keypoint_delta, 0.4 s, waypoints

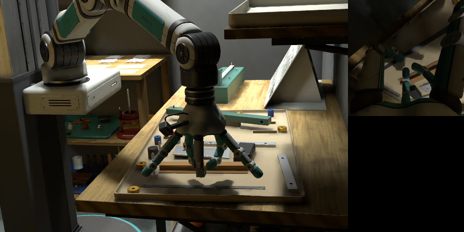R 37 401 927, 0 100 -3, 17 3 99, 26, tips 0 -21 133, 112 -36 130, 12 17 133, -12 17 132, -112 -36 130. Base. Camera 438, -2 29 96, 100 6 0

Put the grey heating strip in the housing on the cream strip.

R500534499499500496501501505t500500500i500500500m500500500r500500500l500500500 B500500500
